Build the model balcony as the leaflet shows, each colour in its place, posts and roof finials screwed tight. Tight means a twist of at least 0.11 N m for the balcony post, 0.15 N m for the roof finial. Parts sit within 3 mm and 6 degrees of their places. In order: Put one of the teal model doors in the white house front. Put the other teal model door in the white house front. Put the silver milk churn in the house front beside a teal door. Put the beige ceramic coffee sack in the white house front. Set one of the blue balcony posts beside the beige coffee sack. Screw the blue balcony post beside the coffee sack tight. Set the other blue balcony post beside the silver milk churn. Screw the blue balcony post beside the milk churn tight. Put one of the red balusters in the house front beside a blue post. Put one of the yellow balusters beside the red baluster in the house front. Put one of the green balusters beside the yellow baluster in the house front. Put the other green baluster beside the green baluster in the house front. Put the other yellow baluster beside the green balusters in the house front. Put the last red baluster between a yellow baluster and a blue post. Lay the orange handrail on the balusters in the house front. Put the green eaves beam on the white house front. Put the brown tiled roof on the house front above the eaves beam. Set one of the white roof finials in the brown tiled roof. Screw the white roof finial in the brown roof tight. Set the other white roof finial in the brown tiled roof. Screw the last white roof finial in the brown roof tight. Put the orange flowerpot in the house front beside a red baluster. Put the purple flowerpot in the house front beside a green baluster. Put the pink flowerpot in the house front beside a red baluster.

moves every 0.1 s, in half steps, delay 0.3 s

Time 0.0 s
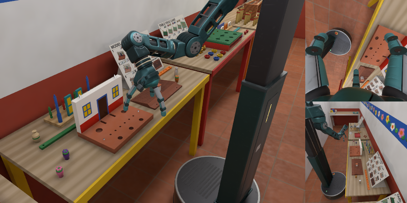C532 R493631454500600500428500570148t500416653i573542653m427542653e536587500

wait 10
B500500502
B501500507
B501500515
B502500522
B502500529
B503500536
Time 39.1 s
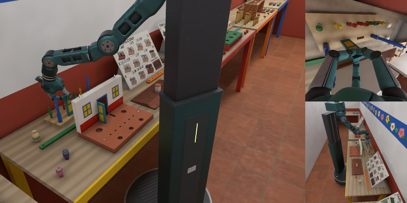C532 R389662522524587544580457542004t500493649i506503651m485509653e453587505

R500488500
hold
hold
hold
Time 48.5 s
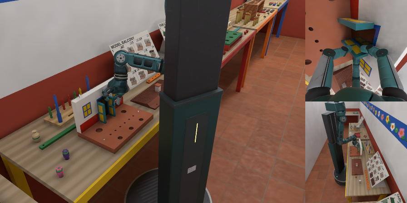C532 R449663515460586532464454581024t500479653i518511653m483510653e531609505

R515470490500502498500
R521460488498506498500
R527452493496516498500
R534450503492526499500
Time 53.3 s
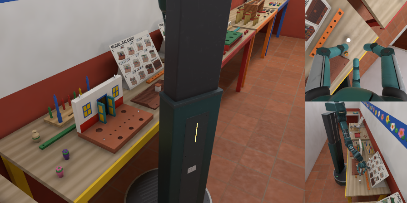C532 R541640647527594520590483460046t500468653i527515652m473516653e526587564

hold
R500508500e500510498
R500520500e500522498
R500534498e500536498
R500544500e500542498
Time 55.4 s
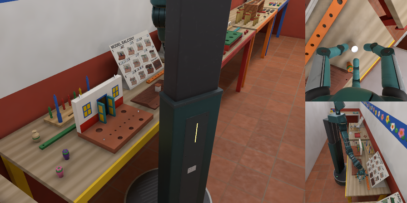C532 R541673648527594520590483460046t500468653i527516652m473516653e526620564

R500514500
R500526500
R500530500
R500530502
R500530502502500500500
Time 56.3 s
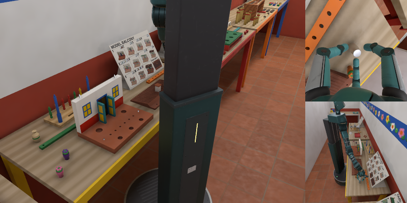C532 R542680648527594520590483460046t500468653i527515652m473516653e527619565

R500506500
hold
hold
Rt500503500i498499500m503498500
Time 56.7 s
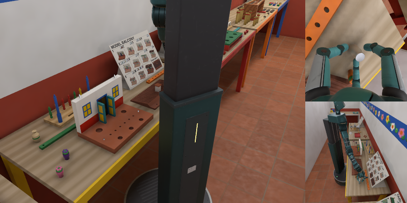C532 R542686648527594521590483459046t500468653i527515652m473516653e527619565

Rt500505500i496498500m505497500
Rt500505500
Rt500505500i496498500m505497500
Rt500505500i496498500m505497500
Rt500505500i496498500m505497500
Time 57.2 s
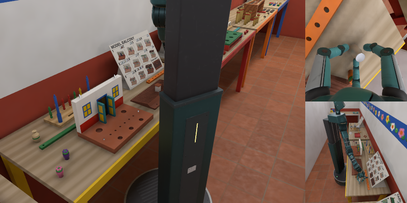C532 R542686648527594521590483459043t500470653i526515652m474515653e527619565

Rt500505500i496498500m505497500
Rt500505500i496498500m505497500
Rt500500499i501500500m505497500
Rt500504498i496498498m504497498
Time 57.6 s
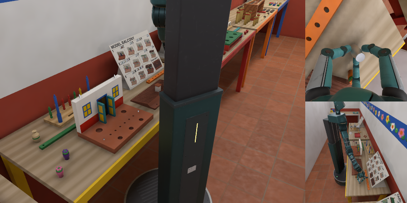C532 R542686648527594521590483459029t500477653i521512652m481511653e527619565

Rt500508496i490494495m509495494
Rt500509496i489493495m509495494
Ri490494496
Rt500508497
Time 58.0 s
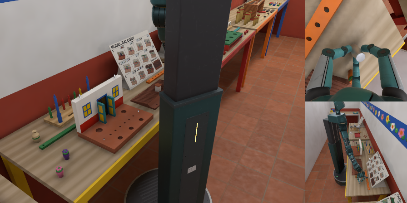C532 R542686647527594521590483459026t500478653i521512653m484510654e527619565

Rm509495496
R500498500t500509497i490494496
R500490500m510494495e500490500
R500474500i490494495e500474500
R500458500i490493495e500462500
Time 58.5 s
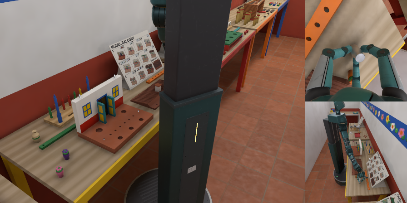C532 R542686647527594521590483459024t500479652i519511652m484509652e527619565

R500448500i489493495m511494495e500460498
R500450498t500511495i488493494m512493493e500462498
R500456498i488492494m513492493e500462498
R500460500i488492494e500460500
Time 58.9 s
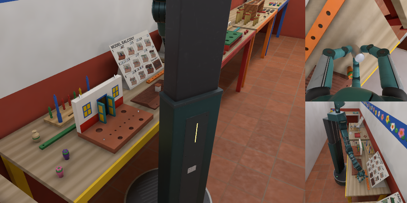C532 R542679648527594521590483459024t500479653i519511652m484509652e527614565

R500462500i488492494e500460500
R498466500i488492494e500460500
R498476500e500460502
R500490500
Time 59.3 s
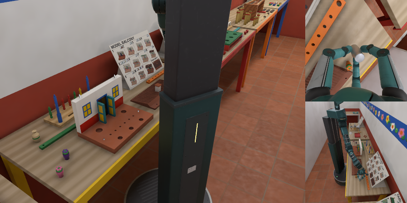C532 R542669648527594521590483459023t500480652i519511652m484509652e527605565

R500498500
hold
hold
hold
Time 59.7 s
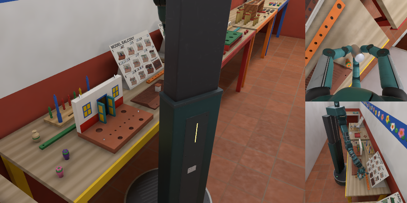C532 R542665647527594521590483460023t500480652i519511652m484509652e527598565

R503498494500502502500t500512494i487491493m514491492
R507500485t500513494i486490493m515491492
R510502475500500502500i485490493m515491492
R511502465498500502500i486490492m515491492
R513502450498500502500i486490492m515491492
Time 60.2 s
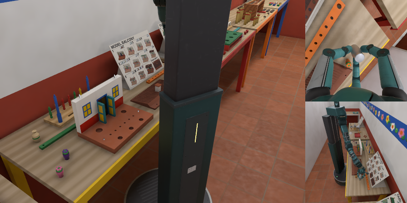C532 R542665648527594521590483459023t500480652i519511652m484509652e527599564

R516504440500500502500i486490492m515491492
R519504430500500502500i486490493m515491492
R521504424498502502500i486490493m515491492
R522504421i486490493m515490492
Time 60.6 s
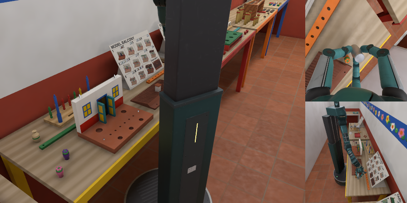C532 R544666640525595520590485459023t500480652i518511652m484509652e527604557

R521504424i486490493m515490492
R519504426i486490493m515490492
R517504424500502500500i486490493m515490492
R514506422500504500500i486490493m515490492
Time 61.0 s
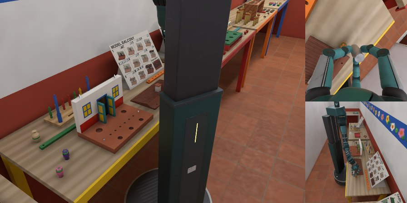C532 R548667625524595520590486458023t500480652i518511652m484509652e527613543

R514506422i486490493m514490492
R514504420498504500500i486490492m514490491
R512502418498504500500i486490492m514490491
R508500419498506500500i486490492m514490491
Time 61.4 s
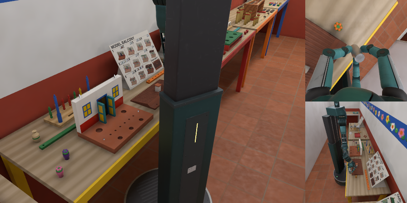C532 R552668607524595520589487457023t500480652i518511652m484509652e524619529

R504500421500506498500i486490493m514490492
R500502422500506498500i486490493m514490492
R498502420498508500500t500514494i486490493m514490492
R498500422498510500500i486489493m514490492
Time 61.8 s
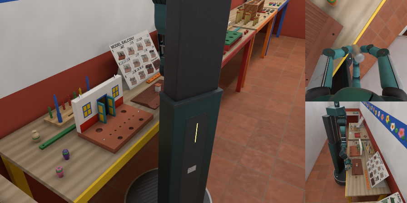C532 R555668591524595519588487455023t500480652i518511652m484509652e520622516

R498500424498510500500i486489493m514490492
R498498424500510500500i486489493m514490492
R498496424500510498500i486489492m514490492
R497496428498512498500i486489492m514490492
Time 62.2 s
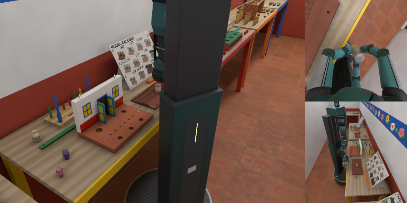C532 R555668571525595518585487449023t500480652i518511652m484509652e511623505

R496498436498512500500i486489492m514490492
R494500444498512500500i486489493m514490492
R495500454498510498500i486489493m514490492
R495500466498506498500i487489493m514490492
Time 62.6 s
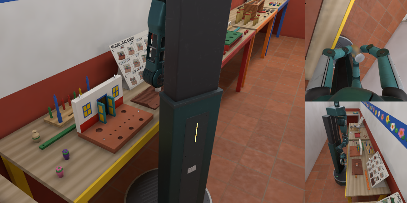C532 R555668555527595516581486443023t500480652i518511652m484509652e500621498

R496500478500504500500i486489492m514490492
R499498490i486489492m514490492
R500500498498502500500i486489492m514490492
R500500500i487489492m514490492
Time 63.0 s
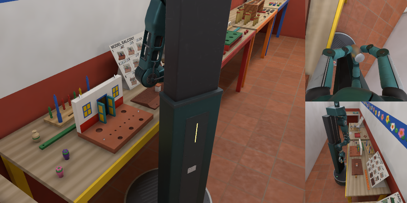C532 R553668545528595513577486438023t500480652i518511652m484509652e492620496

Ri487489492m514490492
Ri487489493m514490492
Ri487489493m514490492 B499500506
Ri487489493m514490492 B497500517
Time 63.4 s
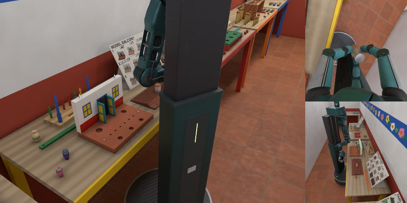C532 R553668543528595512576486437023t500480652i518511652m484509652e492619496

Ri487489493m514490492 B495500530
Ri487489493m514490492 B494500542
Ri487489493m514490492 B492500552
Ri487489493m514490492 B490499561
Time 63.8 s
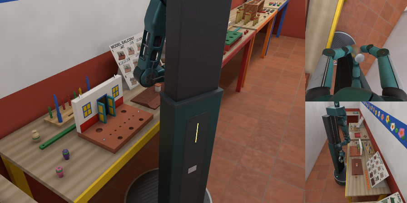C532 R553668543528595513577486437023t500480652i518511652m484509652e492619495

R498500500i487488493m514490492 B489499568
Ri487488493m514490492 B489499572
Ri487488493m514489492 B488499575
R500498500500498500500i487488493m514489492 B488499577
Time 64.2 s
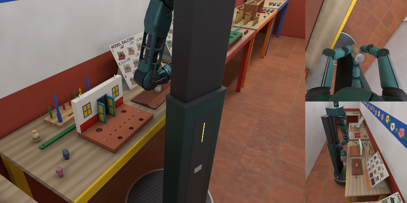C532 R546668545526595517586486451023t500480652i518511652m484509652e493619488

Ri487488493m514489492 B488499576
Ri487488493m514489492 B488499572
R500500502i487488493m514489492 B489499567
Ri487488493m514489492 B490499560
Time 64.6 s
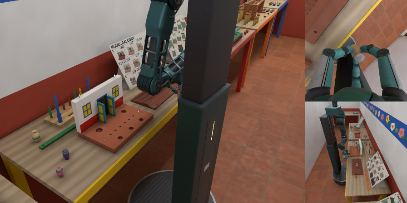C532 R535668544521595522595486472023t500480652i518511652m484509652e497619477

Ri487488493m514489492 B492499552
R500500500i487488492m514489492 B494500542
Ri487488492m514489492 B495500531
Ri487488493m514489492 B497500519
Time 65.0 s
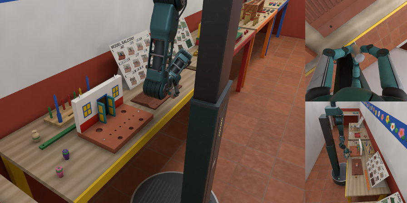C532 R527668542517595526598486490023t500480652i518511652m484509652e503619468

Ri487488493m514489492 B499500509
R502500500500502500500i487488493m514489492 B501500508
Ri487488493m513489492 B502500517
R498500500i487488493m513489492 B503500530
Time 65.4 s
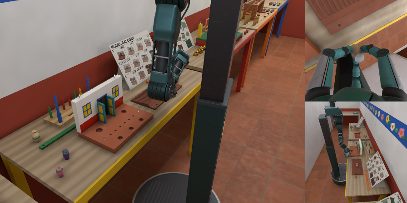C532 R522668540513595528599486502023t500480652i518511652m484509652e506619464

Ri487488493m513489492 B504500542
Ri487488493m513489492 B505500553
Ri487488493m513489492 B505500561
Ri487488493m513489492 B506500568
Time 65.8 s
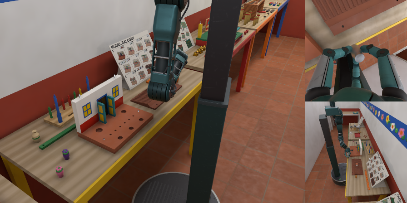C532 R519668540512595528599486506023t500480652i518511652m484509652e506619463

R500498500500498500500i487488492m513489492 B507500573
Ri487488492m513489492 B508500576
R498500500i487488492m513489492 B507500578
Ri487488493m513489492 B507500576
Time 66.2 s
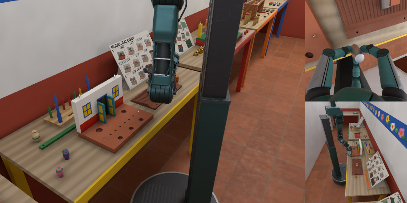C532 R506668536507595530596486524023t500480652i518511652m484509652e507619459

Ri488488493m513489492 B507500573
Ri488488493m513489492 B507500568
Ri487488492m513489492 B506500562
Ri487488492m513489492 B505500553
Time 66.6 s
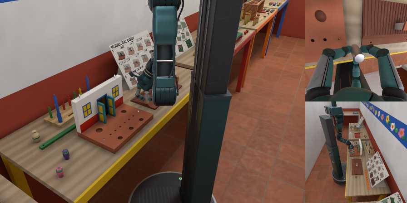C532 R492668530501595531589485543023t500480652i518511652m484509652e510619454

Ri488488492m513489492 B504500542
Ri488488492m513489492 B503500530
R502498502i488488493m513489492 B502500519
Ri488488493m513489492
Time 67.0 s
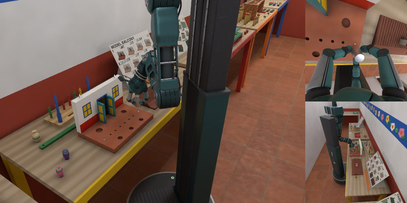C532 R479668520494595530578485561023t500480652i518511652m484509652e512619450

R500500502500502502500t500514493i488488493m513489492
Ri488488493m513489492
R502500500500500500500i488488493m513489492
Rt500513494i488488493m513489492
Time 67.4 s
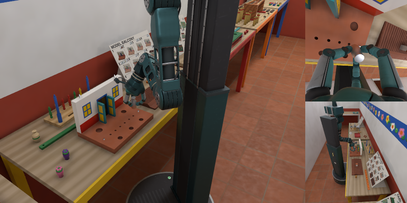C532 R476668517492595530573485566023t500480652i518511651m484509652e513619449

Ri488488493m513489492
Ri488488493m513489492
Rt500514494i488488493m513489492
Ri488488493m513489492
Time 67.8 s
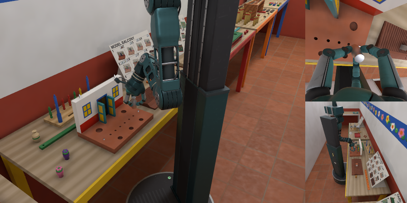C532 R476668517491595530574486566023t500480652i518511651m484509652e513619449

Ri488488493m513489492
Ri488488493m513489492
R496502502500496500500i488488493m513489492
R492504505500492500500i488488493m513489492
R489508507500488500500t500514493i488488493m513489492
R485512510500484500500i488488493m513489492
R479516512498480500500i488488493m513489492
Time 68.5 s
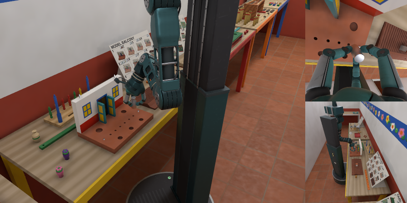C532 R476668518491595530573486567023t500480652i518511651m484509652e513619450

R475518513498476500500i488488493m513489492
R473518515498472502500i488488493m513489492
R473520515498470502500i488488493m513489492
R473520513500472500500i488488493m513489492
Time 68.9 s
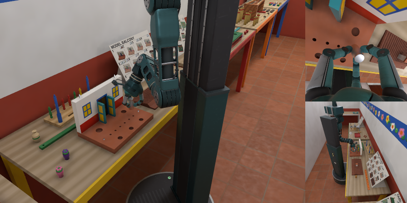C532 R472671520488595528565486575023t500480652i518511651m484509652e512621454

R475516513500474500500i488488493m513489492
R479512510498478500500i488488493m513489492
R483510510498484500500i488488493m513489492
R487508507500488500500i488488494m513489492
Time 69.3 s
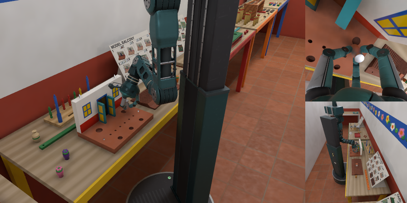C532 R466676523481595524546487588023t500480652i518511651m484509652e510622463

R492506505500492500500i488488494m513489492
Ri488488493m513489492
R500500500i488488493m513489492
Ri488488493m513489492
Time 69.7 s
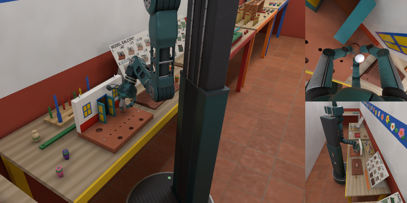C532 R462678525478595521535488593023t500480652i518511652m484509652e508623469

Ri488488493m513489492
Ri488488493m513489492
R500500502i488487493m513489492
R498502504i488487493m513489492
R498502504i488487493m513489492
R500500504i488487493m513489492
R500500502i488487493m512489492
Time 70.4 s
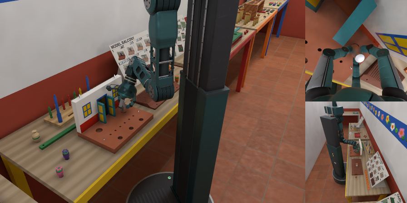C532 R462678525478595520534488593023t500480652i518511652m484509652e507623469

Ri488487493m512489492
Ri488487493m512489492
Ri488487493m512489493
Ri488487493m512489493
